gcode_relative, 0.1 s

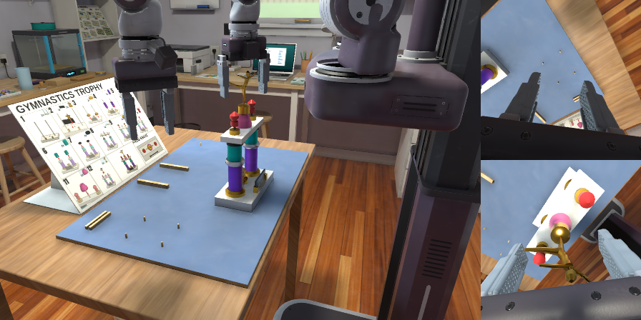R 310 -8 288, 0 0 -100, -70 -71 0, 94. L 381 293 275, 0 0 -100, 71 70 0, 53. Base. Camera 41 790 471, 30 -86 -40, -94 -33 0

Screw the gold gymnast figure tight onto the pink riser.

T1 G91 G1 X-0.2 Y0.2 Z-0.3 A0.1 B-0.2 C-11.2 S94.0
